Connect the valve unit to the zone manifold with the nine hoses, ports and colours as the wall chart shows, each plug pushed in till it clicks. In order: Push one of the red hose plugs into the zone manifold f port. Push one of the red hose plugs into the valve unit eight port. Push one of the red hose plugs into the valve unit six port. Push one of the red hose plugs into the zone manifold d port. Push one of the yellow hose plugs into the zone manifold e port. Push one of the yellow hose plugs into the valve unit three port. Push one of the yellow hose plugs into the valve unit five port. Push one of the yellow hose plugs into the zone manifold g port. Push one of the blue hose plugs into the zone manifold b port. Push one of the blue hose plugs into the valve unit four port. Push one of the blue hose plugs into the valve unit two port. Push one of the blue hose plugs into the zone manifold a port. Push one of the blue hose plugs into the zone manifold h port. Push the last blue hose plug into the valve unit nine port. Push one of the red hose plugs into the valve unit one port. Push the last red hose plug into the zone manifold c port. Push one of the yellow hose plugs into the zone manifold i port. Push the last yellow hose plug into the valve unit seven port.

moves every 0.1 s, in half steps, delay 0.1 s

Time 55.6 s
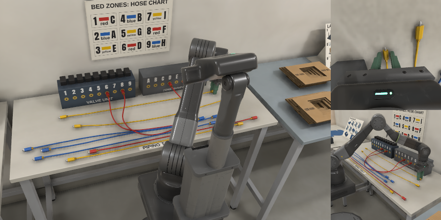C541 R581755582500600499533500405025e545653509

hold
hold
hold
hold
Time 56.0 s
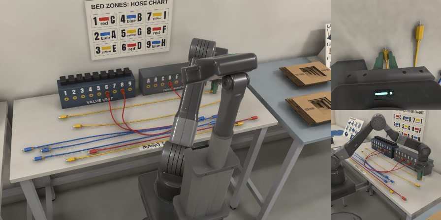C541 R581755582500600499533500405015e545653509

R497478497
R492456494
R489442490
R488440491500498500500
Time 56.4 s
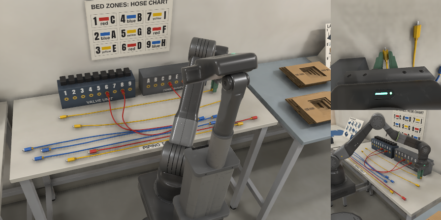C541 R581751581500600500533500405015e544650507

R485446489500486500500
R481454488500472500500
R470458485500458500500
R456462479500450500500
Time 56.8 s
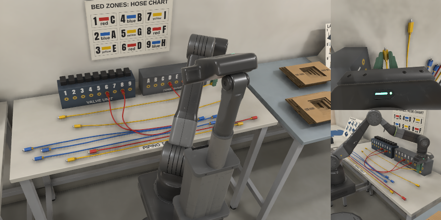C541 R578740579500600500543500410015e541645502

R446470478500446500500
R441480475500446500500
R439490475500446500500
R438496473500446500500
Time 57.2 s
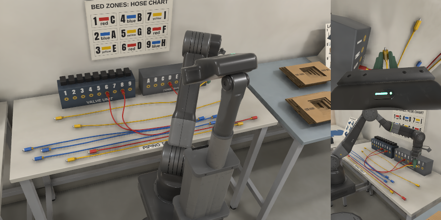C541 R567734575500600500574500433015e535638496

R438498473500446500500
R439498475500446500500
R439498475498446500500
R437500476498446500500
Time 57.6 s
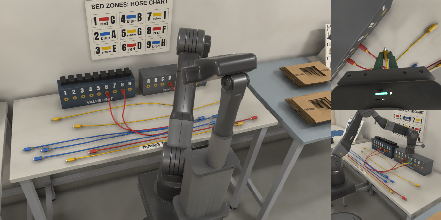C541 R554733570501600500595500469015e529633490

R437502476500448502500
R440504479500448502500
R446512490500450500500
R453522501500456500500
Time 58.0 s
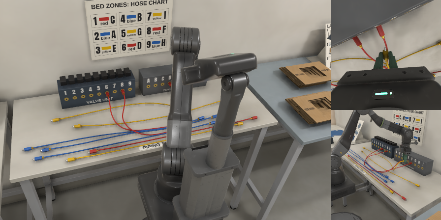C541 R540734565500600500600500509015e523630486

R468528512500472500500
R482530521500486500500
R486524530
R487514532
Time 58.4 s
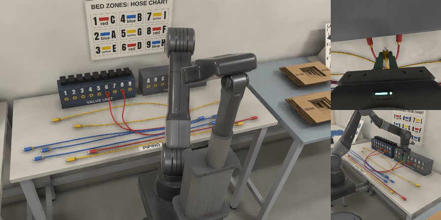C541 R533740568500600500595500532015e520633490

R492506518
hold
hold
hold
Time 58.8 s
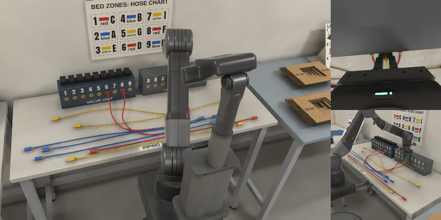C541 R531742572500600500595500532015e519636494

hold
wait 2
R501498498
hold
hold
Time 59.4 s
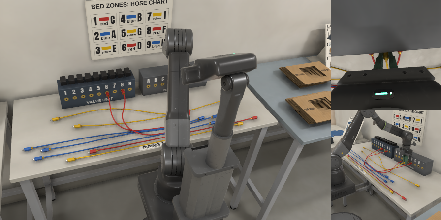C541 R531742572500600500595500532015e519636494

hold
R497500505
R494500512
R493500516500498500500
R494498518
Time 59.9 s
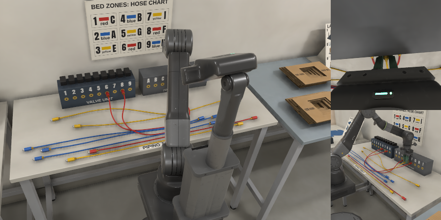C541 R531743574500600500595500532015e519637495

R493498522
R493500524
R494500520
hold
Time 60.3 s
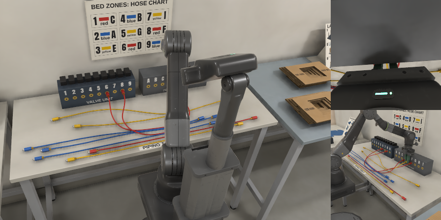C541 R529743578500600498594500533015e518639498

R499500504
R502500500
R501500498
hold
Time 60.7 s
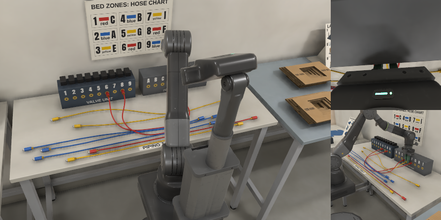C541 R529743578500600499594500533015e518639498

hold
R500500498502500500515
R501500498502500500510
hold
hold
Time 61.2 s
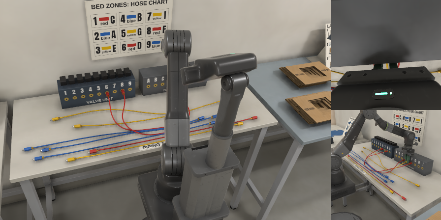C541 R529743578500600500594500533020e518639497

R500498498
hold
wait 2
R502478489
R503456477
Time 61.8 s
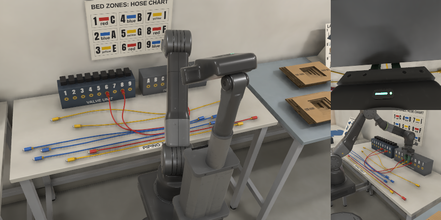C541 R530742578500600500594500533025e518639497

R490442467500494500500
R472444461500486500500
R442460456500476500500
R415478454500470500500
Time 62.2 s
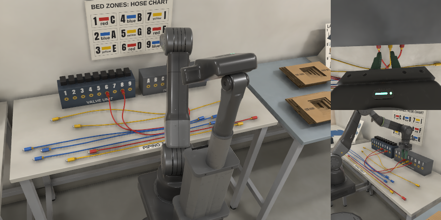C541 R526731571500600500592500540025e518632489

R397492454500466500500
R386498453498462500500
R381498450498462500500
R381498450500462500500
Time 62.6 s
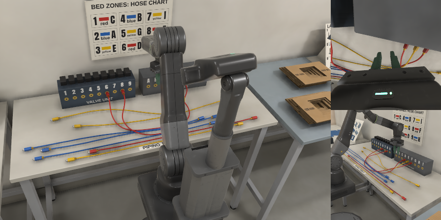C541 R503730560501600500578500563025e510628480

R381500450500460502500
R382500452500460502500
R382500452500462500500
R382500454498462500500
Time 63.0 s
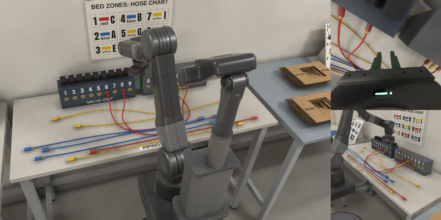C541 R477730550501600501556499583025e501626473

R382500452499462502500
R381498450500462502500
R381498450500460502500
R382498454500460500500
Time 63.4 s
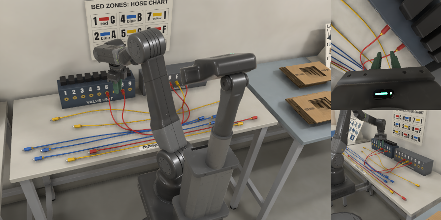C541 R451730539501600500530499595025e491627468

R382500454498462500500
R382500452499462502500
R382500452500462502500
R384496451500462502500
